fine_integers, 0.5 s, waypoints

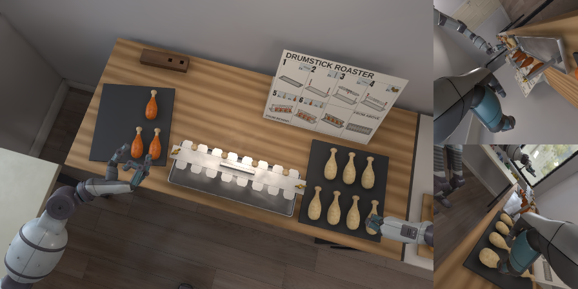R 616 -505 109, 26 2 -97, -3 100 1, 31, tips 21 22 153, 22 94 155, 9 54 93. L 587 320 249, 98 -17 7, 17 99 1, 36, tips 22 -20 153, 22 -97 155, 9 -55 93. Base. Camera 418 12 1216, 27 8 -96, 28 -96 0
61617,-50489,10850,-431,28812,243,3106,2116,2247,15294,2185,9397,15465,883,5391,9324,58711,32046,24857,1323,15011,-1308,3571,2183,-1964,15281,2164,-9688,15465,895,-5462,9273,0,0,0

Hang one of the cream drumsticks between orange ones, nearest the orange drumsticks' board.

61746,-51262,8716,-452,28873,88,3089,2113,2291,15295,2184,9309,15393,881,5389,9333,58736,32084,24841,1316,15004,-1309,3622,2222,-1963,15281,2163,-9774,15465,898,-5465,9223,-1,0,2
